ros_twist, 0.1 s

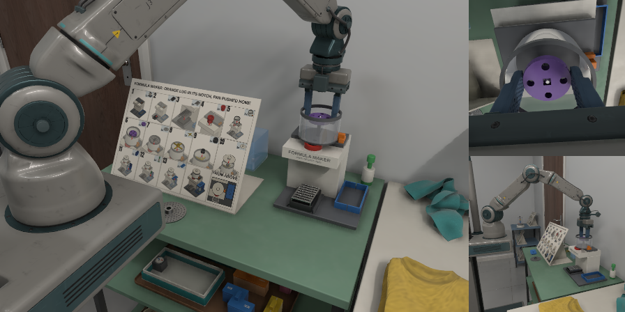R 602 -291 233, 0 0 -100, 0 -100 0, 55. Base. Camera -264 -489 582, 79 40 -47, 45 -89 0

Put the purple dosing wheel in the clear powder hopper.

twist: {linear: {x: 0.000, y: 0.000, z: -0.012}, angular: {x: 0.00, y: 0.00, z: 0.00}}
gripper: {position: 0.051}
cmd_vel: {linear: {x: 0.000, y: 0.000}, angular: {z: 0.00}}
